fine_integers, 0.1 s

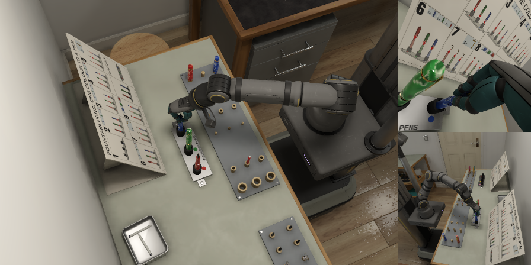R 563 -92 965, -1 1 -100, 86 -52 -1, 2, tips 13 30 104, 18 42 105, 3 47 105. Base. Camera 776 476 2148, -19 -39 -90, -92 38 3
56287,-9173,96484,-27265,-15423,88,222,1278,2993,10439,1843,4220,10544,308,4731,10533,0,0,0

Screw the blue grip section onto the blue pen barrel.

56198,-9271,96440,-30062,-9045,143,0,1660,4415,9939,1715,3578,10260,360,4137,10299,-8,2,1
